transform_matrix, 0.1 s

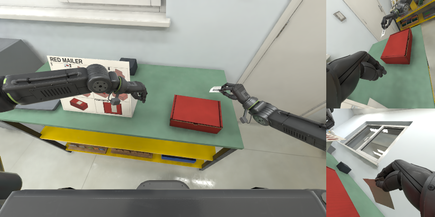R 545 -292 925, 66 51 -55, 43 33 84, 0, tips 12 36 103, 19 43 105, 4 45 104, -9 36 47, -18 35 43. L 467 89 946, 1 -14 -99, -54 83 -13, 0, tips 12 -47 100, 18 -40 105, 4 -41 105, -10 -42 102, -23 -44 92. Base. Head 0 54. Camera 126 -1 1363, 58 0 -81, 0 -100 0
right matrix: -0.611 0.433 0.663 0.545 0.792 0.334 0.511 -0.292 0.000 0.837 -0.547 0.925; gripper: 0.000; thumb: 0.012 0.036 0.103; index: 0.019 0.043 0.105; middle: 0.004 0.045 0.104; ring: -0.009 0.036 0.047; little: -0.018 0.035 0.043
left matrix: -0.842 -0.539 0.015 0.467 -0.536 0.833 -0.140 0.089 0.063 -0.126 -0.990 0.946; gripper: 0.000; thumb: 0.012 -0.047 0.100; index: 0.018 -0.040 0.105; middle: 0.004 -0.041 0.105; ring: -0.010 -0.042 0.102; little: -0.023 -0.044 0.092
base: 0.000 0.000 0.000
head: -0.001 0.949

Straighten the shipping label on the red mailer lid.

right matrix: -0.658 0.413 0.630 0.526 0.753 0.359 0.551 -0.271 0.002 0.837 -0.547 0.927; thumb: 0.014 0.048 0.098; index: 0.017 0.034 0.101; middle: 0.004 0.038 0.100; little: -0.018 0.035 0.042
left matrix: -0.861 -0.508 0.026 0.472 -0.506 0.851 -0.140 0.058 0.049 -0.134 -0.990 0.944; thumb: 0.017 -0.070 0.083; index: 0.015 -0.021 0.095; middle: 0.004 -0.031 0.099; ring: -0.010 -0.043 0.102
head: -0.003 0.948
